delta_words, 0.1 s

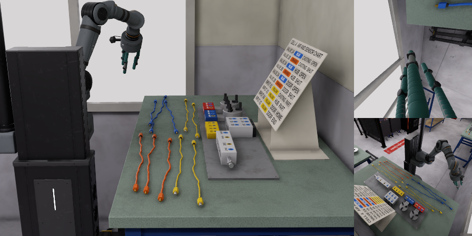R -251 400 2189, -20 82 54, 65 53 -55, 52. Base. Camera 1444, 0 29 96, 100 1 0

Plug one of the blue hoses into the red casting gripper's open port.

R right 34 down 10 away 9 tipaway 5 cw 7 tipleft 4 B500500500
